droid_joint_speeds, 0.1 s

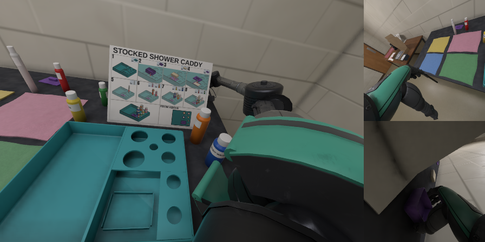R joints 107 83 -114 45 159 -54 -123, 514 -707 21, 47 -30 -83, 65 75 10, 65, tips 15 6 124, 21 86 125, 4 86 125, -13 86 122, -27 83 109. L joints 122 63 -50 107 89 -115 42, 425 280 391, 0 0 -100, -100 0 0, 96, tips 15 12 123, 21 -106 124, 4 -106 125, -13 -107 122, -28 -104 102. Torso joints 170. Base. Head -54 31. Camera 149 -73 404, 37 -69 -62, -79 -58 18

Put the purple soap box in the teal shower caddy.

[0.13, 0.07, 0.05, 0.04, -0.21, -0.07, 0.12, 0.47, 0.000, 0.000, 0.000, 0.000, 0.000, 0.000, 0.000, 0.000, 0.000, 0.000, 0.000, 0.000, 0.000, 0.000, 0.000, 0.00, 0.00, 0.00, 0.00, 0.00, 0.00, 0.00, 0.00, 0.000, 0.000, 0.000, 0.000, 0.000, 0.000, 0.000, 0.000, 0.000, 0.000, 0.000, 0.000, 0.000, 0.000, 0.000, 0.000, 0.000, 0.000, 0.00, 0.00, 0.00]
